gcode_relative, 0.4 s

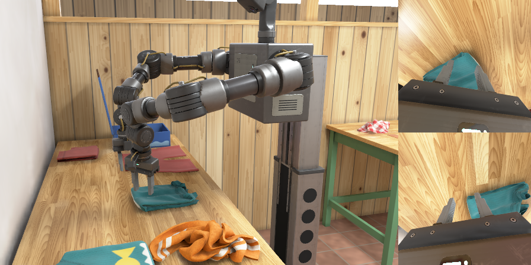R 566 -139 99, -3 9 -100, -100 -3 3, 46. L 536 87 91, -4 -13 -99, 75 -66 6, 50. Base. Camera 675 1298 590, -26 -93 -24, -96 27 0

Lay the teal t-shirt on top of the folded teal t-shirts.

T1 G91 G1 X-3.4 Y25.5 Z-5.9 A1.7 B0.5 C0.9 S50.1
T2 G91 G1 X5.7 Y-0.6 Z-5.6 A0.3 B2.9 C15.5 S50.3
